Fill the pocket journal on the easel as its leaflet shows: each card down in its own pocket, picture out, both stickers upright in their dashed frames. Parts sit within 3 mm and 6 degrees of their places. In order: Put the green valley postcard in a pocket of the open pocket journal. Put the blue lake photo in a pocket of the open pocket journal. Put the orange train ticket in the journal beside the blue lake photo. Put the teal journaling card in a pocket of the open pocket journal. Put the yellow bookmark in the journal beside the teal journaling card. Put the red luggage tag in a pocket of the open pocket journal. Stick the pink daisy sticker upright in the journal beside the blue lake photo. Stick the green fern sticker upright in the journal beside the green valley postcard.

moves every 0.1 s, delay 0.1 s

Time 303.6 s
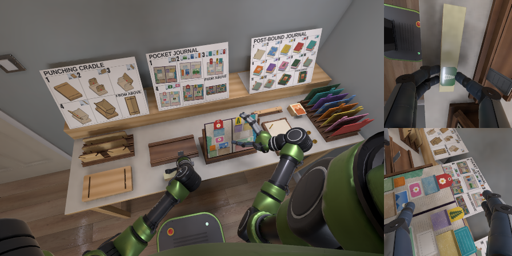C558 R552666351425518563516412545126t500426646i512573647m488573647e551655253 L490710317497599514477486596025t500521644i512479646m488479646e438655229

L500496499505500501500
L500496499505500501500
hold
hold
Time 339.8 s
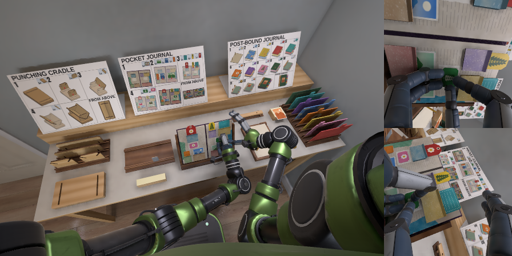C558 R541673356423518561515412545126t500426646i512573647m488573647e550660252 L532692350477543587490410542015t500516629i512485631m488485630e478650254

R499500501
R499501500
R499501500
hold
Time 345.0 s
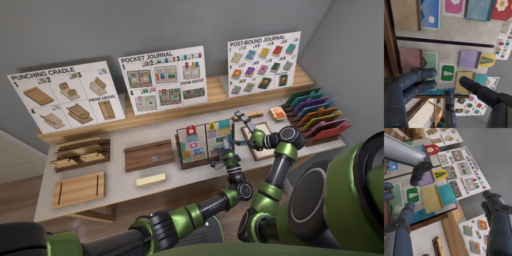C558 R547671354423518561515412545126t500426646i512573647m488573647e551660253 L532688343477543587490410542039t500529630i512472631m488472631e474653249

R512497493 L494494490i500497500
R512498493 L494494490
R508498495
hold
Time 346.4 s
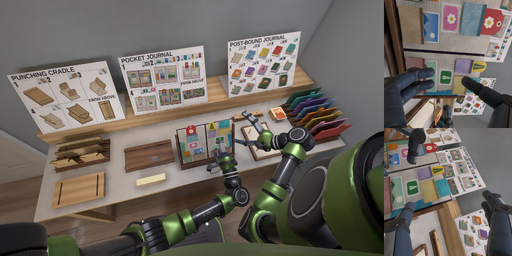C558 R554668354424517563513410541126t500426646i512573647m488573647e552660256 L526686338477543587490410542045t500532630i512469631m488470631e464657243

R520482508510502495500 L475494483t500505504i500495504m500495504
R521481508510502494500 L475493481t500503502i500497502m500497502
R520481508510502494500 L475492479t500509511i500491512m500491512
R520480507510502494500 L476491478t500504507i500496506m500496506
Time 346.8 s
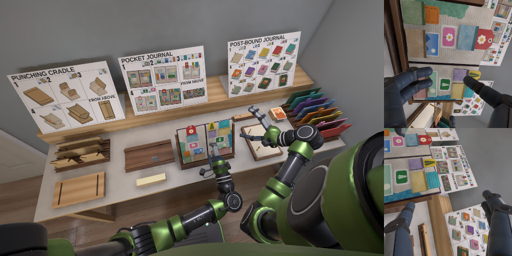C558 R561662357426515566509405531126t500426646i512573647m488573647e555660259 L518684332477543587490410542054t500536634i512465635m488465634e455659239

R521479507510502494500 L478489477t500506509i500492509m500492509
R522479505510502493500 L482488475t500503505i500497505m500497505
R521479504510502493500 L485486474t500512504i500489504m500489504
R521479504510502493500 L488486473t500504502i500498502m500497502
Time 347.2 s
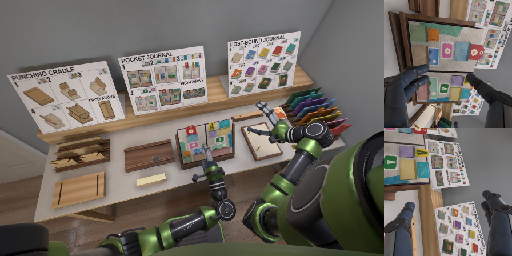C558 R570655360429512569502402518126t500426646i512573647m488573647e557659262 L511680324477543587490410542075t500546645i512454646m488454646e447660235

R519480504509502493500 L492486474t500510500i500491500m500491500
R518482503508502493500 L495487477t500504500i500496500m500496500
R514486501506501495500 L497488480t500511500i500489500m500489500
R510490500504501496500 L498490484t500516500i500484500m500484500
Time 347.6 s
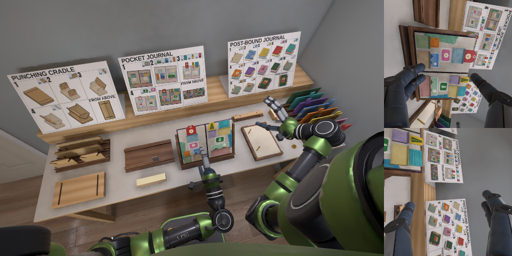C558 R575650362431510572495401510126t500426646i512573647m488573647e560659264 L509676317477543587490410542090t500554645i512447647m488447647e442660233

R506494499 Lt500519500i500484501m500485501
Li500487500m500488500
R500498499501500500500 Lm500493500
R499499499
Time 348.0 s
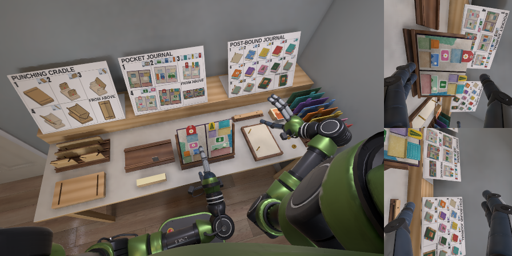C558 R577648362432510572493401507126t500426646i512573647m488573647e561659265 L509675314477543587490410542126t500574646i512428647m488429647e442660233

hold
hold
hold
hold
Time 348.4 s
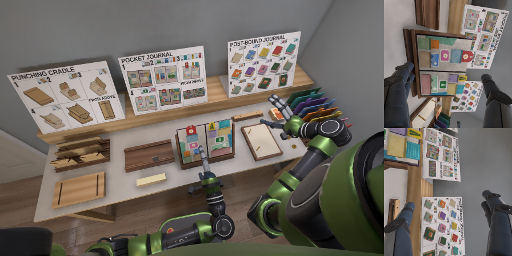C558 R578648362431510572493400507126t500426646i512573647m488573647e561659265 L509675314477543587490410542126t500574646i512427647m488427647e442660233

hold
hold
hold
hold
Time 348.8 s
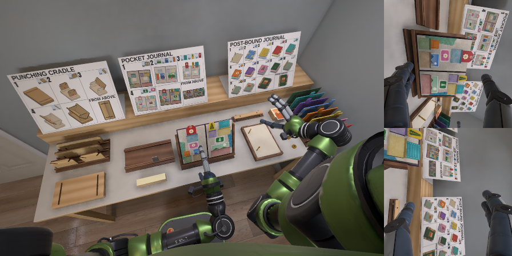C558 R577648362431510572493400507126t500426646i512573647m488573647e561659265 L509675314477543587490410542126t500574646i512427647m488427647e442660233

hold
hold
hold
hold
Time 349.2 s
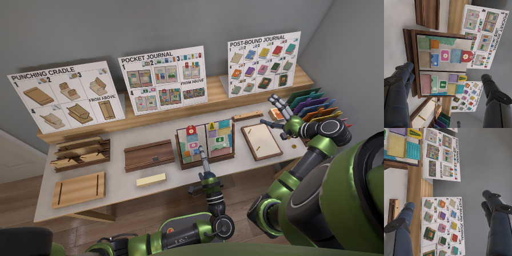C558 R577648362431510572493400507126t500426646i512573647m488573647e561659265 L509675314477543587490410542126t500574646i512427647m488427647e442660233

done
